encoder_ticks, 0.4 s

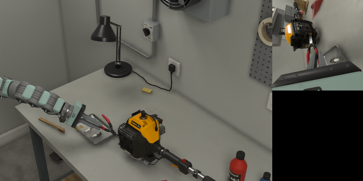R joints -31 -3 -23 27 -15 -13 -146, 517 408 94, 68 55 -49, -13 -56 -82, 9. Torso joints 530. Base. Camera 1712 -519 1379, -58 57 -58, 70 71 -1
1691,2013,1788,2361,1879,1896,385,9,530,0,0,2048

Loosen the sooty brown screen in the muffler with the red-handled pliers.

1631,2042,1736,2365,1535,1850,434,0,530,0,0,2048
